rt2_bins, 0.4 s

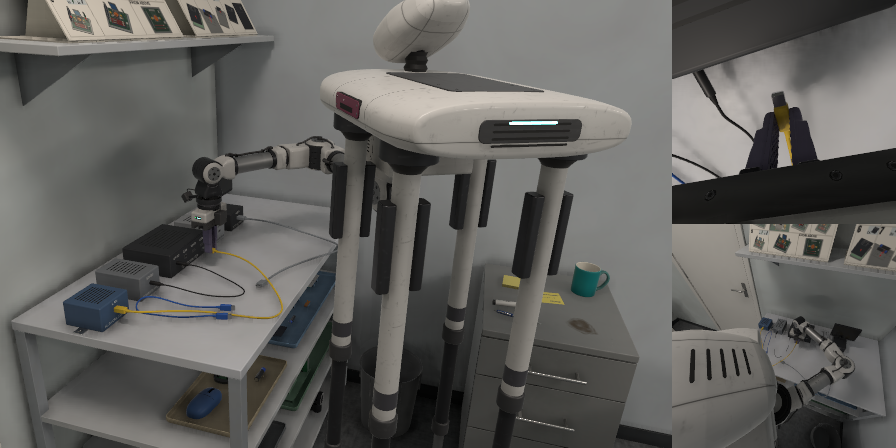R 474 439 66, 0 1 -100, 81 -59 0, 13. Base. Camera -950 537 686, 89 -29 -36, -30 -95 4

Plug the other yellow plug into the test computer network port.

0 125 151 116 127 128 139 255 128 128 128
